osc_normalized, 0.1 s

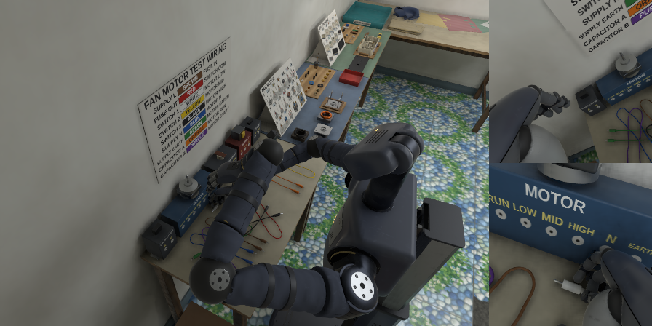R 601 -163 4, 5 42 -90, 99 -12 0, 37, tips 15 11 112, 15 82 113, 6 44 74, -10 40 66, -21 40 59. L 438 51 447, 0 0 -100, -100 0 0, 96, tips 15 12 123, 21 -106 124, 4 -106 125, -13 -107 122, -28 -104 102. Camera 187 613 1166, 25 -66 -70, -93 -37 1

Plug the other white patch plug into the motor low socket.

[0.000, 0.004, -0.001, 0.000, 0.000, 0.000, 0.22, 0.000, 0.000, 0.000, 0.000, 0.000, 0.000, 0.000, 0.000, 0.000, 0.000, 0.000, 0.000, 0.000, 0.000, 0.000, 0.000, 0.000, 0.000, 0.000, 0.000, 0.000, -1.00, 0.000, 0.000, 0.000, 0.000, 0.000, 0.000, 0.000, 0.000, 0.000, 0.000, 0.000, 0.000, 0.000, 0.000, 0.000]
